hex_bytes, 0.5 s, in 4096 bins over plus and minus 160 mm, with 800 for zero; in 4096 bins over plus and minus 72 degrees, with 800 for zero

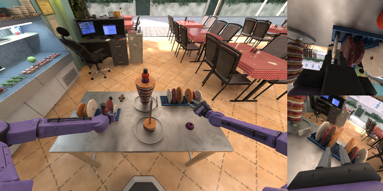R 375 569 493, -30 32 90, 72 -53 44, 28. L -235 605 418, -1 64 77, -100 0 -1, 23. Base. Head 0 45. Camera 718, 0 70 71, 100 0 0

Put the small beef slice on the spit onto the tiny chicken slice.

6C1A0B8C477571F9F5B2B800800800800800800C07800800800800800
